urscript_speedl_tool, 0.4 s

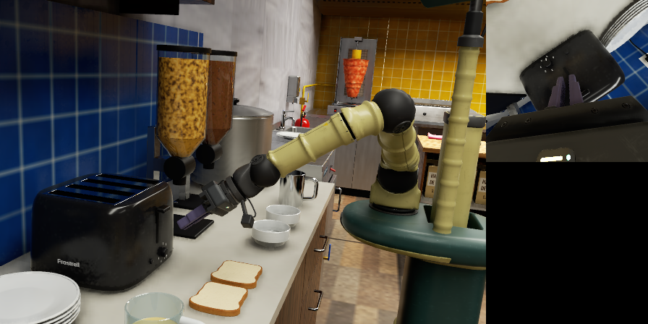R -113 374 1068, -79 61 -3, -26 -38 -89, 10. Camera 500, 1 20 98, 100 -6 0

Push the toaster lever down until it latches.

speedl(in_tool([-0.059, 0.045, -0.033, 0.24, -0.03, -0.29]), a=5)
rq_move(255)
